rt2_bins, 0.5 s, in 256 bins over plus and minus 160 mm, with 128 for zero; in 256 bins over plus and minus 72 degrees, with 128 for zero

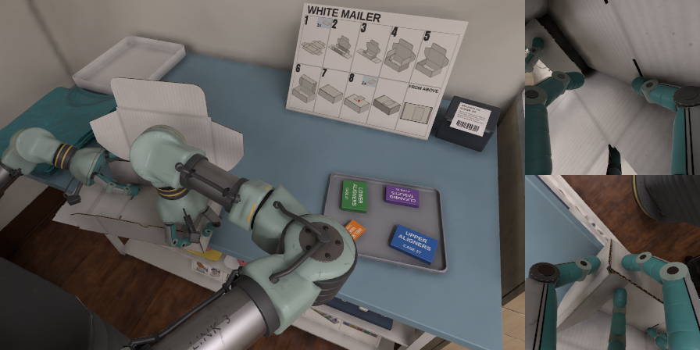R 425 -117 923, 1 0 -100, -32 95 0, 39, tips 0 -24 145, 21 9 145, -25 26 145. L 502 104 902, 27 -82 -51, -10 50 -86, 67, tips 0 34 145, 39 -22 146, -40 -22 146. Base. Camera 169 -425 1511, 58 30 -76, 40 -91 -6

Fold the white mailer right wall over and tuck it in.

0 128 128 128 128 128 128 211 128 128 128 128 128 128 128 128 128 128 127 128 127 127 128 92 128 140 126 128 128 128 130 127 128 128 128 128
